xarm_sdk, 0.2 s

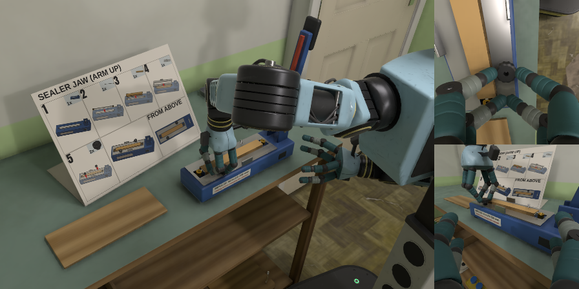R 206 196 92, 56 83 -2, 83 -56 1, 112, tips 19 -66 131, 19 66 131, -19 66 131, -19 -66 131. L 260 425 86, 0 0 -100, -99 -15 0, 20, tips 19 17 131, 19 -19 132, -19 -6 127, -19 6 127. Base. Camera -430 750 757, 71 -33 -62, -39 -92 4
right.set_servo_cartesian([205.5, 195.8, 92.5, 159.2, -89.1, 77.0])
right.set_gripper_position(850)
right.move_thumb(18.6, -65.9, 131.1)
right.move_index(18.6, 65.7, 131.2)
right.move_middle(-18.6, 65.7, 131.2)
right.move_ring(-18.6, -65.8, 131.2)
left.set_servo_cartesian([260.0, 425.0, 86.0, 179.8, 0.1, -81.4])
left.set_gripper_position(149)
left.move_thumb(19.3, 17.2, 131.0)
left.move_index(18.6, -18.6, 131.5)
left.move_middle(-18.6, -6.4, 127.3)
left.move_ring(-18.6, 6.3, 126.9)
base.move(0.0, 0.0, 0.0)

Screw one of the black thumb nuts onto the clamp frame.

right.set_servo_cartesian([205.3, 195.7, 92.5, 153.5, -89.1, 82.7])
right.move_thumb(18.6, -65.8, 131.2)
right.move_ring(-18.6, -65.7, 131.2)
left.set_servo_cartesian([259.7, 424.9, 86.0, 179.7, 0.1, -81.6])
left.set_gripper_position(194)
left.move_thumb(19.3, 21.2, 131.0)
left.move_index(18.6, -22.6, 131.5)
left.move_middle(-18.6, -10.4, 127.3)
left.move_ring(-18.6, 10.3, 126.9)
base.move(-0.1, 0.0, 0.0)
